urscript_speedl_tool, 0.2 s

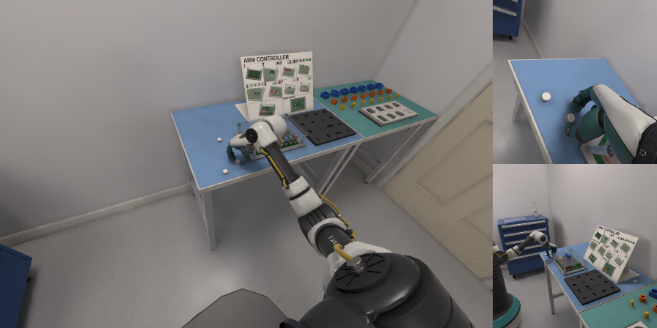R 15 551 532, 0 100 0, -85 0 53, 32, tips 15 23 125, 24 70 126, 6 70 126, -10 40 66, -22 39 60. Base. Head -36 40. Camera 574, 6 73 68, 100 -9 0

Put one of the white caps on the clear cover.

speedl(in_tool([-0.001, 0.001, 0.013, 0.00, 0.00, 0.00]), a=5)
rq_move(169)
set_thumb([0.000, 0.000, 0.000])
set_index([0.000, 0.000, 0.000])
set_middle([0.000, 0.000, 0.000])
set_ring([0.000, 0.000, 0.000])
set_little([0.000, 0.000, 0.000])
set_base([0.000, 0.000, 0.00])
set_head([0.00, 0.00])
